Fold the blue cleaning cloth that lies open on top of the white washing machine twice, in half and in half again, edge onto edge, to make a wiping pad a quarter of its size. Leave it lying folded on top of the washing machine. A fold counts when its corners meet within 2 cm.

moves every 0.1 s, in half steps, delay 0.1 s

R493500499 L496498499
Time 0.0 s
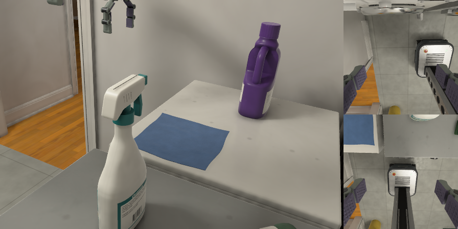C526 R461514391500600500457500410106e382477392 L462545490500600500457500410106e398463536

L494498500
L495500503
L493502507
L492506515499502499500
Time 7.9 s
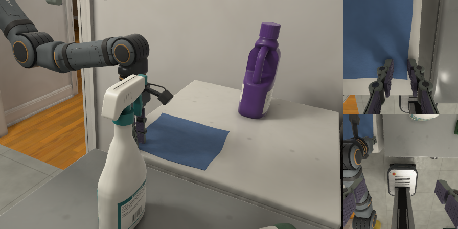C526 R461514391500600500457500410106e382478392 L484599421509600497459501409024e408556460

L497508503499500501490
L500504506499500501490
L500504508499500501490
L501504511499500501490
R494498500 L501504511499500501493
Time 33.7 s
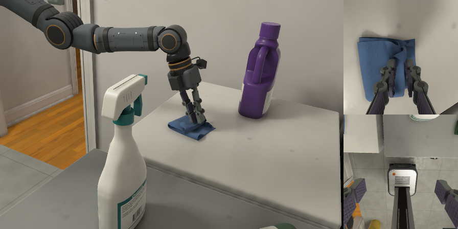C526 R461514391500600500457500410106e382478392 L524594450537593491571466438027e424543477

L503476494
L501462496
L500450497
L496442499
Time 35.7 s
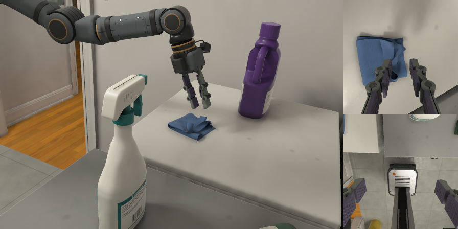C526 R461514391500600500457500410106e382478392 L523582449535593492571468438029e425541476

L445526502512504529500
L455534500510502525500
L467542498510502519500
L481548497508500512500
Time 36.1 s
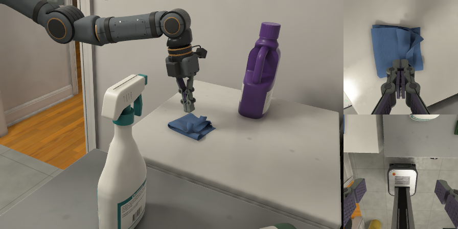C526 R461514391500600500457500410106e382478392 L516587449521598497574482435000e426539474

L494546492
L505528486499500499500
L514508478492500491500
L520492472488500484500
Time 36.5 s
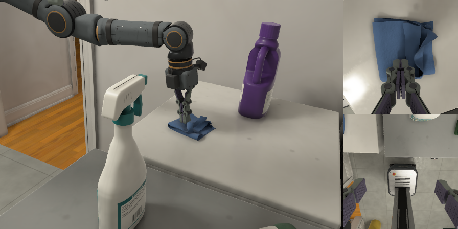C526 R461514391500600500457500410106e382478392 L516595447517599499574486434000e427534472

L524488470485500481500
L524490470483500480500
L524494473483500483500
L514496481488500487500
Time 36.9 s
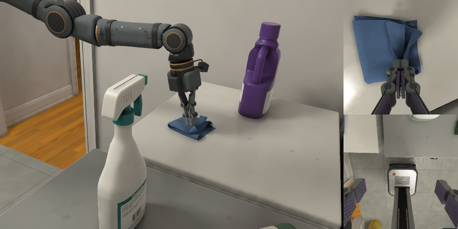C526 R461514391500600500457500410106e382478392 L520594443525596491573475436000e427536472

hold
hold
hold
hold
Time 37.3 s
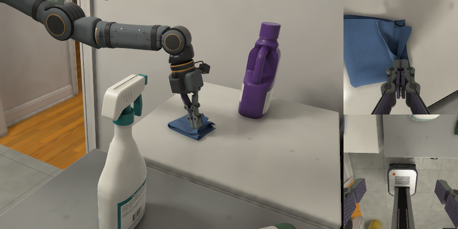C526 R461514391500600500457500410106e382478392 L522594441531594486571468437000e426538472

hold
L483494517507500504500
L471492533513498506500
L468494551522498509500
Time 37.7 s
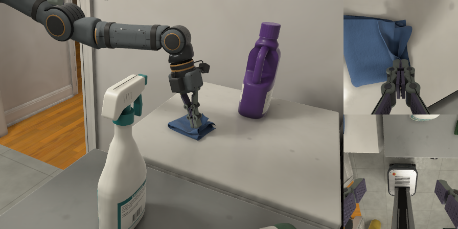C526 R461514391500600500457500410106e382478392 L521593443529595489572471437000e425539473

L474496562525496509500
L491504564522496506500
L508508558517496502500
L526508537507498495500
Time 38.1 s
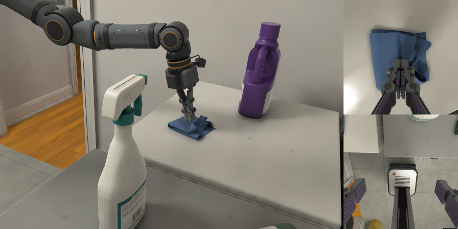C526 R461514391500600500457500410106e382478392 L519594453526596501574481435000e425541475

L535500515498500490500
L538496494491500484500
L536492481485500481500
L533492475483500480500
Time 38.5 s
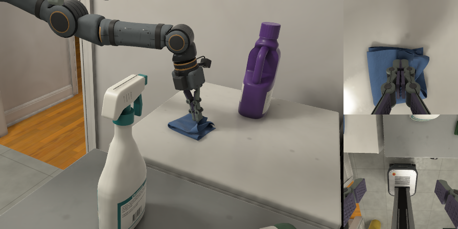C526 R461514391500600500457500410106e382478392 L526595453533595498572474436000e428535475

L528492474483500480500
L517494481
hold
hold
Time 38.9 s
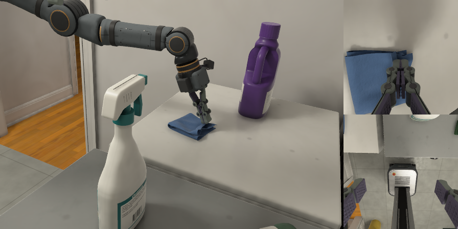C526 R461514391500600500457500410106e382478392 L530594450540591492570464438000e428535475

hold
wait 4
L492496500
hold
hold
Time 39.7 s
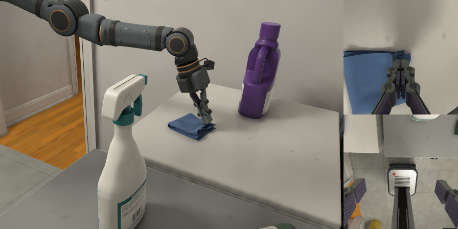C526 R461514391500600500457500410106e382478392 L530594450541591492570463438000e428535475

L493496502
hold
hold
L493480502501500499500
L492468503504502498500
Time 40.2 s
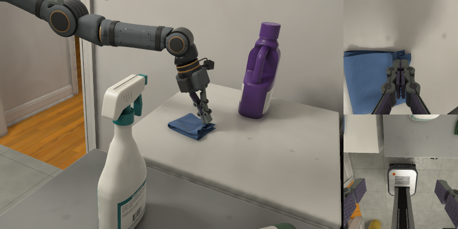C526 R461514391500600500457500410106e382478392 L530594450541591492570463438000e428535475

L491464508514508496500
L489474512525512496500
L488482513534516492500
L490486515536516492500
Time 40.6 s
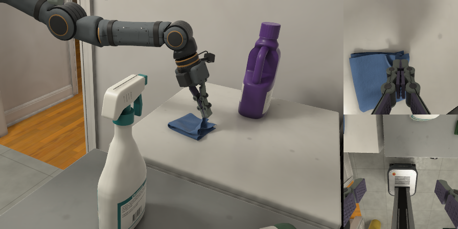C526 R461514391500600500457500410106e382478392 L530589452543590499565469431000e426538474

L490488515535516494500
L491490513531514495500
L491494510521510497500
L493494505
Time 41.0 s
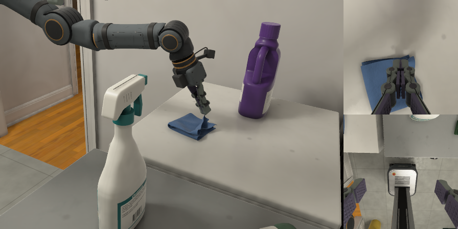C526 R461514391500600500457500410106e382478392 L529588454546588512558480421000e424541472

hold
hold
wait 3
L497496500
hold
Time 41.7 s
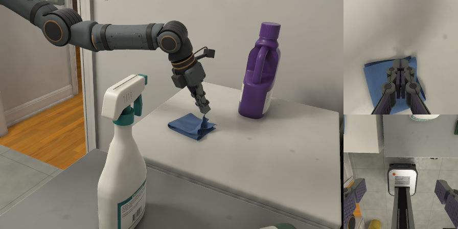C526 R461514391500600500457500410106e382478392 L529588454546588513557481420000e424541472

hold
L496496499
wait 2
L493490499500498500536
L489484498499496501500
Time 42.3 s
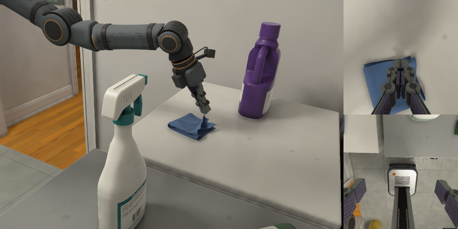C526 R461514391500600500457500410106e382478392 L529588454546588513557481420000e424541472

L486486495497494503500
L483496495496492504500
L484512494496490504500
L487524494496490504500
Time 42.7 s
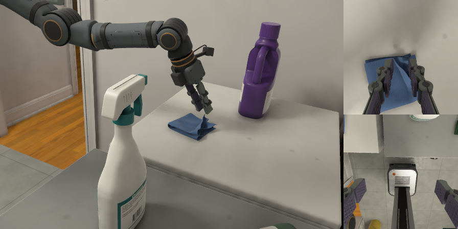C526 R461514391500600500457500410106e382478392 L527587453544589513561481423036e424541472

L491532495497492503500
L494534497499496501490
L494524500
L496514499500500500478
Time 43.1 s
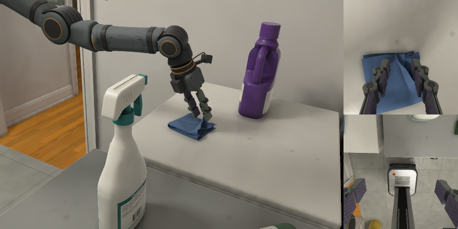C526 R461514391500600500457500410106e382478392 L527593453542590513564481425035e425540471

L496504499
L497500497500500500472
L497498497
L497498497
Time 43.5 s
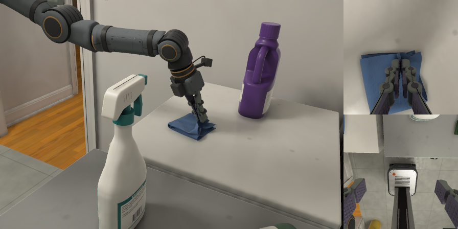C526 R461514391500600500457500410106e382478392 L527594452542590513564481425002e425539470

hold
hold
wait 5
L493496502
hold
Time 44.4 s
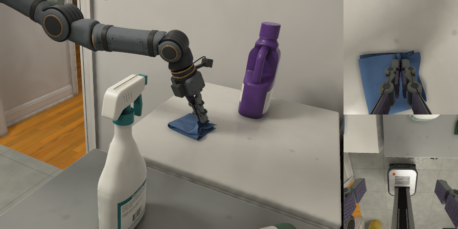C526 R461514391500600500457500410106e382478392 L527594452542590513564481425001e425538470

hold
hold
L497484497499500499500
L501474496496500496500
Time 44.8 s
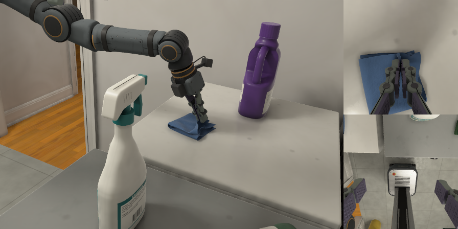C526 R461514391500600500457500410106e382478392 L527594452542590513564481425001e425538470

L511474488491500492500
L516486482487500488500
L517502481485500487500
L512514484487500488500
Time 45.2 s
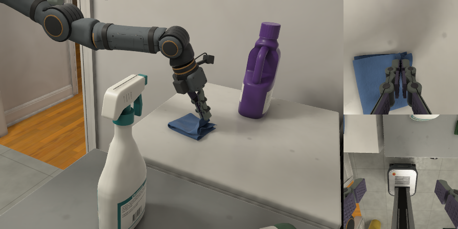C526 R461514391500600500457500410106e382478392 L530592450546588508563473427001e425538471

L506512490
hold
hold
hold
